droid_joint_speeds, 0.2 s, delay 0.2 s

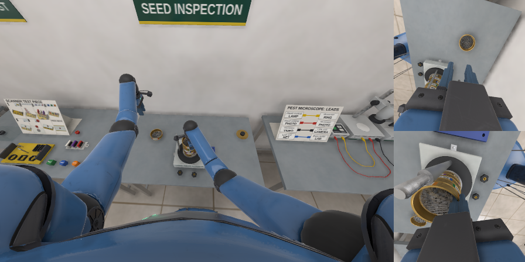R joints -32 29 67 0 -96 100, 527 65 972, 0 0 -100, -93 -38 0, 5. L joints 17 56 44 0 -100 75, 692 403 1123, 0 0 -100, 100 4 0, 30. Torso joints 834. Base. Camera 103 5 1750, 58 4 -81, 6 -100 0

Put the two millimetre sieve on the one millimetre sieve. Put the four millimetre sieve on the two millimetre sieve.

[0.00, 0.00, 0.00, 0.00, 0.00, 0.00, 0.72, 0.00, 0.00, -0.01, 0.00, 0.01, 0.00, 0.68, 0.000, 0.000, 0.000, 0.00]
